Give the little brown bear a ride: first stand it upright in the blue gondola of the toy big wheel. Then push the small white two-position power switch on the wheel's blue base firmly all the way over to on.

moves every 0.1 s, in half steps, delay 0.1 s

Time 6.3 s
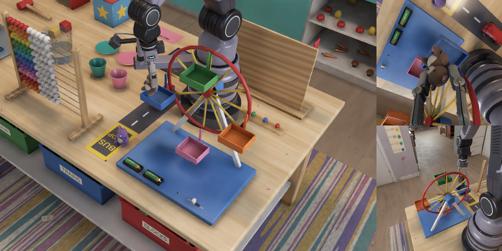C543 R488680495510599507477496597027

R515504515
hold
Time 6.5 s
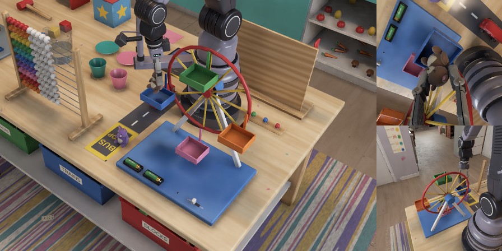C543 R490681497511599507477496597027

hold
hold
R503512501
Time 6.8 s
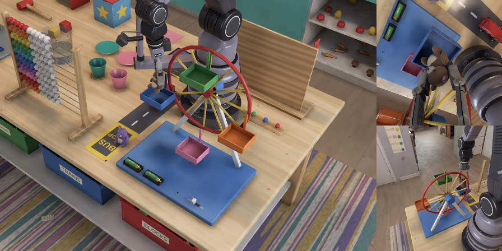C543 R489681497511599507477496597027

R505524504
R504534503
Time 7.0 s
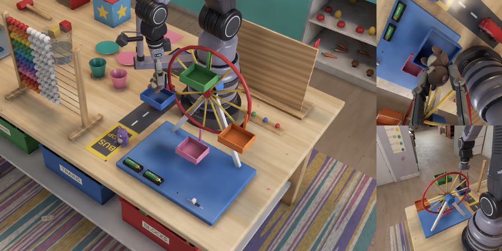C543 R490682497511599507477496597027

R503538501
R503532501
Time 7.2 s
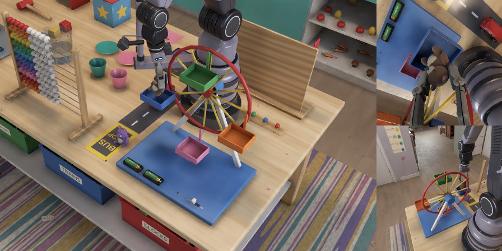C543 R490686498511599507477496597027

R501522502
R500510500
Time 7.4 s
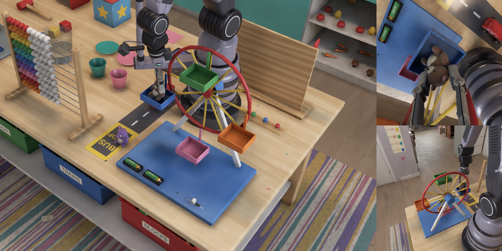C543 R490689498511599507477496597027

R500504500500502500520
hold
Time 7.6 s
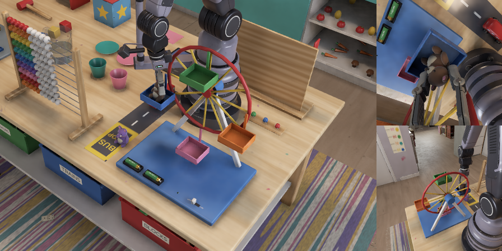C543 R490690498511599507477496597027

hold
hold
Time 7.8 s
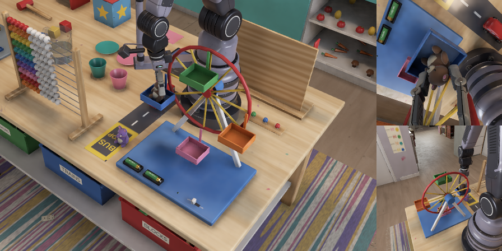C543 R490690498511599507477496597036

hold
hold
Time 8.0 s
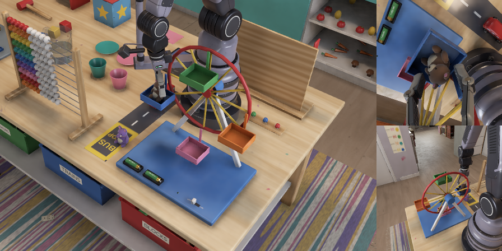C543 R490690498511599507477496597047

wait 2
R497488499
R490472498
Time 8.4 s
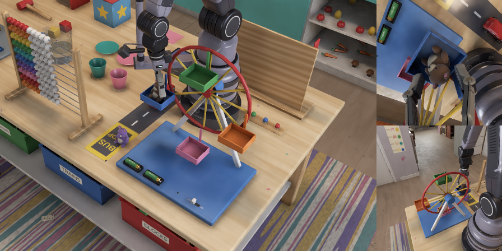C543 R490690498511599507477496597047

R475458495496502505500
R461454494490504512500
